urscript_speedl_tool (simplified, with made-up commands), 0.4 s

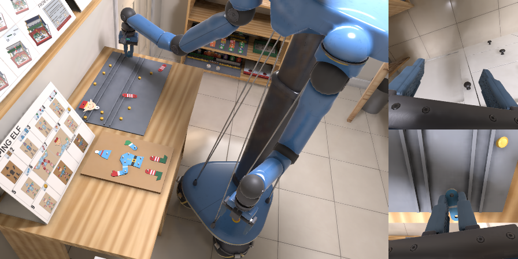R -208 1071 1480, 0 100 0, -100 0 1, 19. L 291 1068 549, -2 100 -2, 77 0 -63, 94. Base. Camera 1120, 10 74 67, 99 -13 0

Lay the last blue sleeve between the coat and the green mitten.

right: speedl(in_tool([0.010, -0.001, -0.007, 0.00, 0.00, 0.01]), a=5)
right: rq_move(231)
left: speedl(in_tool([0.000, 0.000, 0.000, 0.00, 0.00, 0.00]), a=5)
left: rq_move(0)
set_base([0.000, 0.000, 0.000])
